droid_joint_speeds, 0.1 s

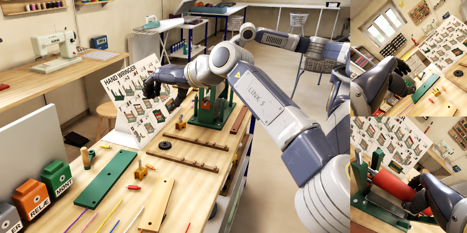R joints 37 84 -75 68 73 -65 13, 658 -191 184, -1 4 -100, 95 30 0, 39, tips 14 20 124, 21 73 125, 4 73 125, -13 74 121, -28 73 109. L joints 92 88 -68 117 70 -54 29, 491 357 312, 43 1 -90, -90 0 -43, 42, tips 15 -18 124, 21 -75 125, 4 -75 125, -13 -76 122, -27 -78 109. Torso joints 607. Base. Camera 61 836 600, 56 -68 -47, -77 -63 0

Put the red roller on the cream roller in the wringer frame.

[0.02, -0.14, -0.09, 0.01, -0.09, 0.14, 0.00, 0.75, 0.000, 0.000, 0.000, 0.000, 0.000, 0.000, 0.000, 0.000, 0.000, 0.000, 0.000, 0.000, 0.000, 0.000, 0.000, 0.01, -0.03, -0.03, 0.02, -0.04, 0.02, 0.00, 0.56, 0.000, 0.000, 0.000, 0.000, 0.000, 0.000, 0.000, 0.000, 0.000, 0.000, 0.000, 0.000, 0.000, 0.000, 0.000, 0.013, 0.000, 0.000, 0.00]
